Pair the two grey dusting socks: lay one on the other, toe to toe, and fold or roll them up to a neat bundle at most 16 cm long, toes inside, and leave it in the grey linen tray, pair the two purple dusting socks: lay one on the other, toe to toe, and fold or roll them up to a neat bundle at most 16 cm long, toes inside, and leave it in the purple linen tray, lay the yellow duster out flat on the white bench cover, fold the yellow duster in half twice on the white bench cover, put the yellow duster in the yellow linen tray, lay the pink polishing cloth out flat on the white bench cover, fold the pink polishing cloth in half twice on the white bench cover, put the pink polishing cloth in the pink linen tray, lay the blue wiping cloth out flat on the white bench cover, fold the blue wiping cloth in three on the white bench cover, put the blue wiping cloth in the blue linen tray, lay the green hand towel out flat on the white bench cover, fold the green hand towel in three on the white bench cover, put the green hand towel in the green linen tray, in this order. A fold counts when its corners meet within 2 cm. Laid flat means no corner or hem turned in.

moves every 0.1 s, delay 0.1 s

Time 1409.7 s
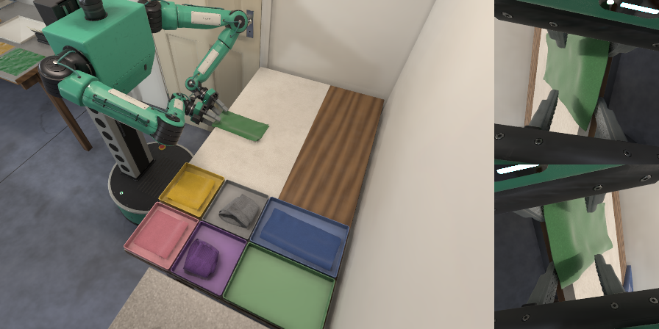C551 R469753516589540477537409482049e429692446 L476753533573540445463591517050e489674612

Re497494502 Le499495495
Re497493503 Le499495494
Re497492504 Le499494493
Re496492504 Le498494494
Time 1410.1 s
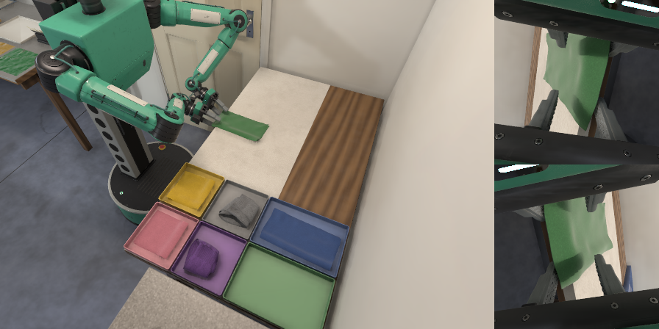C551 R468753516589540477537409482049e429689446 L476753533574540445463591517050e489673611

Re495491504 Le498493494
Re495490504 Le498492493
Re495490505 Le498492492
Re495490505 Le497492493
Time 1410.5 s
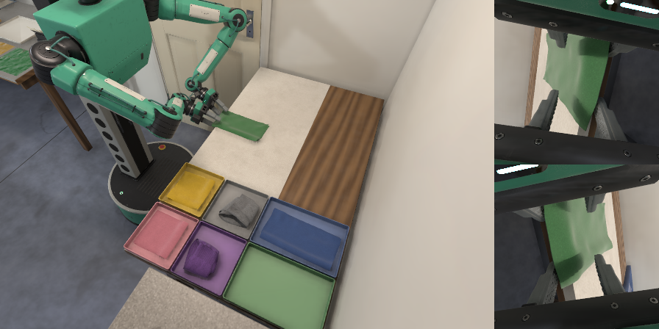C551 R468753516589540477537409482049e427686448 L476753533574540445463591517050e488670608

Re495490505 Le497492494
Re496492504 Le497493494
Re497493503 Le498494495
Re498495502 L499498500e499495497
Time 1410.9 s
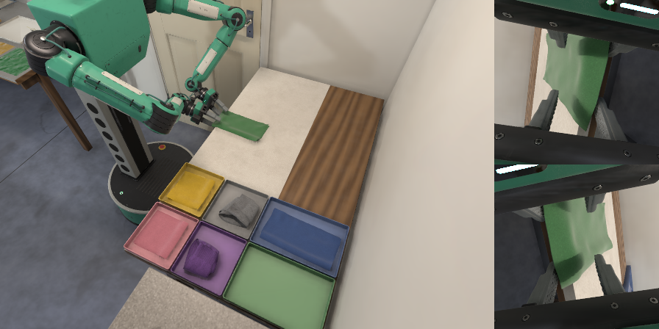C551 R468753516589540477537409482049e425681451 L476753533574540445463591517050e487667605

R499498500e498496501 Le499496498
Re499497500
hold
hold
